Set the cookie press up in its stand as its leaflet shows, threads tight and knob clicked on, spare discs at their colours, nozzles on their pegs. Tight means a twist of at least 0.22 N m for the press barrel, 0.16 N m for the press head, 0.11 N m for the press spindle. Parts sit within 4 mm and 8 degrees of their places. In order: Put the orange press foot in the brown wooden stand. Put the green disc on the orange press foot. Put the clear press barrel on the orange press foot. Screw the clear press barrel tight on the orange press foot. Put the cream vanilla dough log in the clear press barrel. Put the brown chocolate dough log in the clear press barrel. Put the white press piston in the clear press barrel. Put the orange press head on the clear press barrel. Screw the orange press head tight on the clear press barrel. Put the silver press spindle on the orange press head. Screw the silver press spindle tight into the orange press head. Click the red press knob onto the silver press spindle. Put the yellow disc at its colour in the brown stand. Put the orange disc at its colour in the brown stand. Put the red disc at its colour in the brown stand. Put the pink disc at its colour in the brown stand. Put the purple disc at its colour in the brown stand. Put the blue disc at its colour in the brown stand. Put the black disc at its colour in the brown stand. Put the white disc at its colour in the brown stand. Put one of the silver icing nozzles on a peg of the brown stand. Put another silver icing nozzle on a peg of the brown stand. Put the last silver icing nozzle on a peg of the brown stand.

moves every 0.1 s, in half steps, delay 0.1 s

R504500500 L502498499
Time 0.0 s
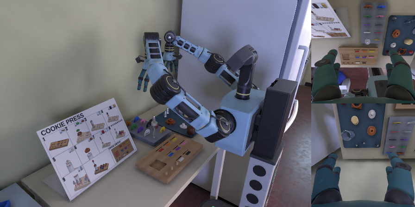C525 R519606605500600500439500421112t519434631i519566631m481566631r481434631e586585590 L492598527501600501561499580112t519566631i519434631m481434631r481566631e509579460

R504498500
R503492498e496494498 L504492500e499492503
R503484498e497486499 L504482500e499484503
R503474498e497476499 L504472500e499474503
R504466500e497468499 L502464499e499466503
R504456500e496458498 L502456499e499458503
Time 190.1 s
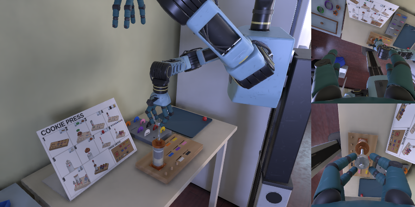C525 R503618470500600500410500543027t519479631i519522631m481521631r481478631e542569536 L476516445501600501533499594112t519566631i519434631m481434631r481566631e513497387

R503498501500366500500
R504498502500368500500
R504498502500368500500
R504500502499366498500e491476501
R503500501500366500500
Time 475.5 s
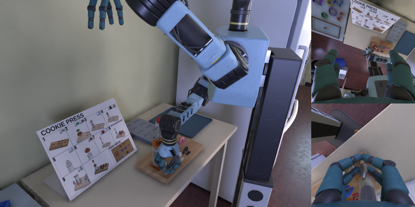C525 R513664447501600500404501471000t519491628i519504627m481517631r481484631e555604513 L458517444501600501531499595112t519566631i519434631m481434631r481566631e496498387

hold
hold
R502500503
R503502505
hold
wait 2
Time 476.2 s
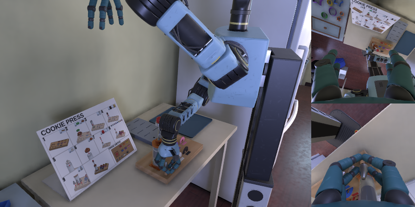C525 R514665448501600500404500471000t519491628i519504627m481517631r481484631e555604513 L458517444501600501531499595112t519566631i519434631m481434631r481566631e496498387

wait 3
Re490496504
Re479492511
Re469488515
R504504500503500501500
R506512499508500502500
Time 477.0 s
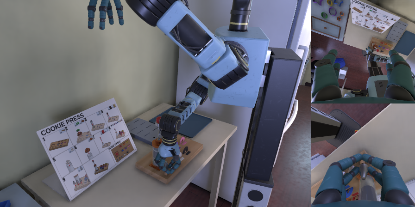C525 R514665448500600500404500471000t519491628i519504627m481517631r481484631e552603515 L458517444501600501531499595112t519566631i519434631m481434631r481566631e496498387

R508514497508500502500
R506510499
R504504500503500501500
hold
hold
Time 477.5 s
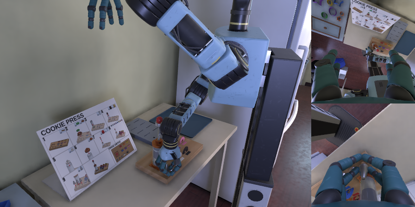C525 R514667447500600505404501471000t519491628i519504627m481517631r481484631e551602513 L458517444501600501531499595112t519566631i519434631m481434631r481566631e496498387

hold
hold
R503498501
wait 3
R500500504
R499504506
R500510504e489494505
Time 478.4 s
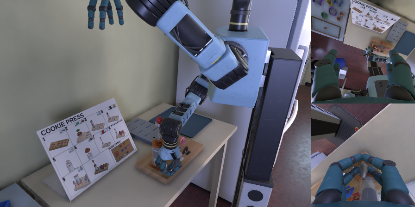C525 R514667448500600505404501471000t519491628i519504627m481517631r481484631e551602513 L458517444501600501531499595112t519566631i519434631m481434631r481566631e496498387

R502516503e486492504
R503520501e487492501
R503520501e490494499
R503514501e492496498
hold
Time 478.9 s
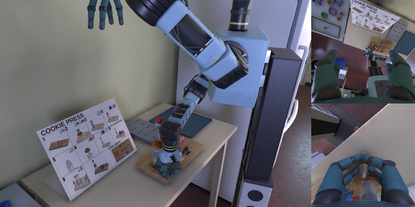C525 R514671448500600505404501471000t519491628i519504627m481517631r481484631e549601513 L458517444501600501531499595112t519566631i519434631m481434631r481566631e496498387

R501502502
hold
hold
hold
hold
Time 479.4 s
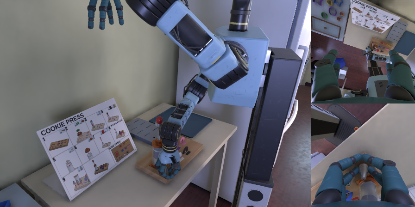C525 R514672448500600505404501471000t519491628i519504627m481517631r481484631e548601513 L458517444501600501531499595112t519566631i519434631m481434631r481566631e496498387

Rt500497501i500503501m500490497r500510496
Rt500488502i500514503m500502499r500498499
Rt500482503i500522504m500509500r500489500
Ri500521503m500511500r500488500
Ri500514502m500510501r500489501
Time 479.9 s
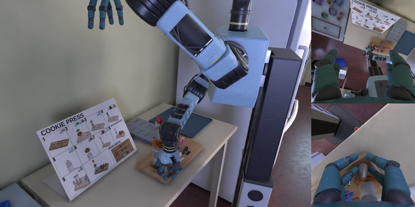C525 R514672448500600505404501471023t519478630i519518630m481521630r481479631e548601513 L458517444501600501531499595112t519566631i519434631m481434631r481566631e496498387

Rm500505501r500495501
Rm500501500r500499500
hold
hold
R502478503
R502454503
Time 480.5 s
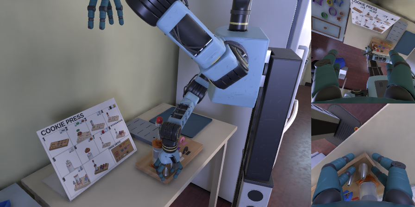C525 R514671448500600505404501471038t519473631i519527631m481527631r481473631e548601513 L458517444501600501531499595112t519566631i519434631m481434631r481566631e496498387

R504426502
R506408499
R507390500
R510380505
R524374516
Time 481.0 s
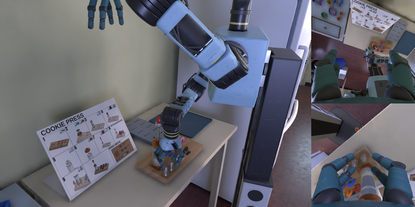C525 R515653448499600504404500471039t519473631i519528631m481527631r481473631e546600516 L458517444501600501531499595112t519566631i519434631m481434631r481566631e496498387

R539376525e479486527
R553384540499500498500e467476545
R562394553e456464558
R556404571e454454574
R543412587501500497500e454442588
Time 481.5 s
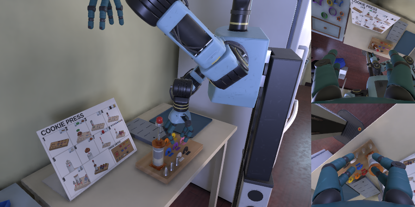C525 R524627455499600502404499471039t519473631i519528631m481527631r481473631e541596524 L458517444501600501531499595112t519566631i519434631m481434631r481566631e496498387

R520422600e457428605
R498432610501500497500e467412617
R476446616e482398629
R458460618500500496500e501386634
R444476618e525398623
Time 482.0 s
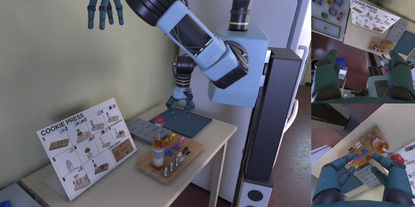C525 R524612478499600502404499471039t519473631i519528631m481527631r481473631e534580548 L458517444501600501531499595112t519566631i519434631m481434631r481566631e496498387

R436486616498502497500e547422605
R431498609
R431508600
R438520586500500500500
R451530573
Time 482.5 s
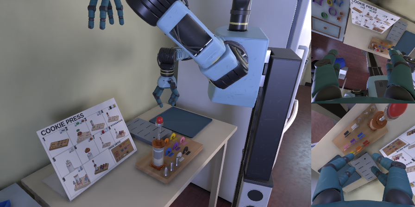C525 R510611502501600500404501471039t519473631i519528631m481527631r481473631e542564569 L458517444500600501531499595112t519566631i519434631m481434631r481566631e496498387

R467538553
R480540536
R490528518
hold
hold
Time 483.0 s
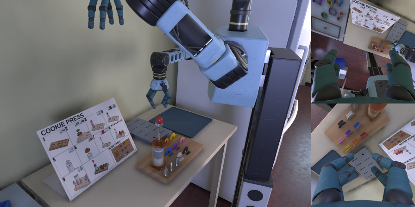C525 R503618511501600500404501471039t519473631i519528631m481527631r481473631e548564574 L458517444501600501531499595112t519566631i519434631m481434631r481566631e496498387

hold
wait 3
R502498496
hold
hold
hold
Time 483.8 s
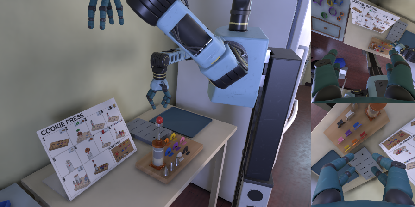C525 R503618511501600500404501471039t519473631i519528631m481527631r481473631e548564573 L458517444501600501531499595112t519566631i519434631m481434631r481566631e496498387

hold
hold
hold
hold
hold
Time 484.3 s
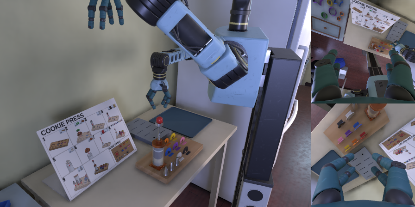C525 R503618511501600500404501471039t519473631i519528631m481527631r481473631e548564573 L458517444501600501531499595112t519566631i519434631m481434631r481566631e496498387

hold
hold
hold
hold
hold
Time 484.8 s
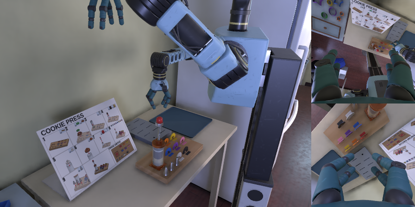C525 R503618511501600500404501471039t519473631i519528631m481527631r481473631e548564573 L458517444501600501531499595112t519566631i519434631m481434631r481566631e496498387

done
